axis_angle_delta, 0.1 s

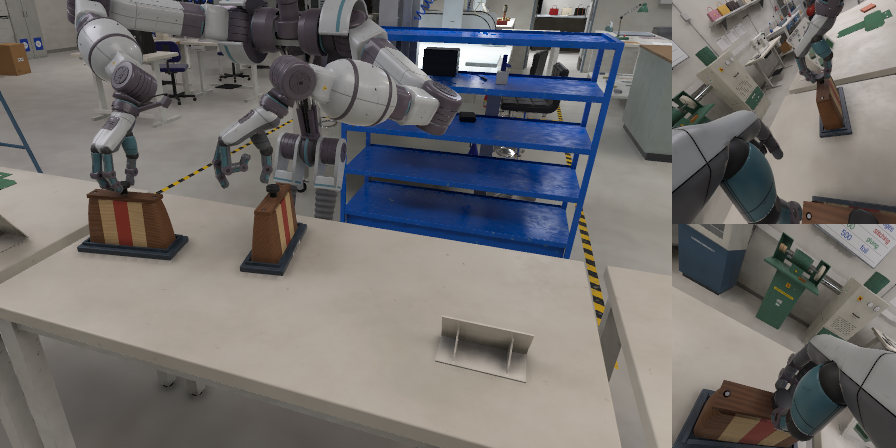R 766 -146 184, 0 1 -100, 99 -10 -1, 25, tips 22 35 153, 34 81 154, 9 80 154. L 744 196 232, 0 0 -100, -66 76 0, 46, tips 21 -13 152, 22 -103 153, 9 -54 92. Base. Camera 1639 748 627, -84 -31 -44, -35 94 1

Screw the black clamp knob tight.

right position: 0.0 0.1 0.0; rotation: -0.02 -0.01 -1.00 26.5; gripper: 1.0; thumb: 0.4 2.6 -0.8; index: -0.2 -1.4 -0.4; middle: -0.1 -1.3 -0.5
left position: 0.1 0.0 0.2; rotation: -0.40 -0.92 0.05 0.2; gripper: 4.6; thumb: 0.0 0.0 0.0; middle: 0.0 0.0 0.0
base: 0.0 0.0 0.0
